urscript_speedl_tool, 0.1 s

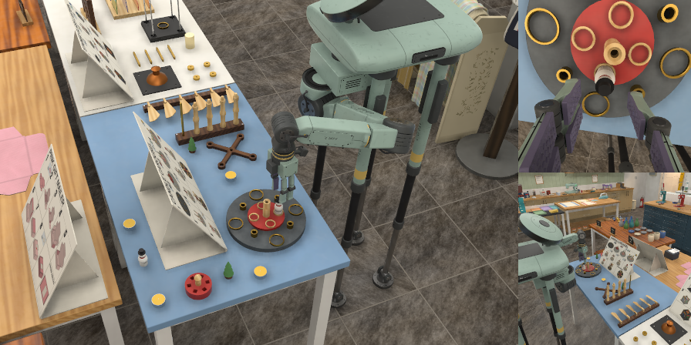R 96 1305 1272, 0 100 0, -54 1 84, 45. Base. Camera 1430, 2 70 72, 100 -2 0

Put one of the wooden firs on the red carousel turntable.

speedl(in_tool([-0.003, -0.001, -0.011, 0.00, 0.00, 0.00]), a=5)
rq_move(158)
set_base([0.000, 0.000, 0.00])
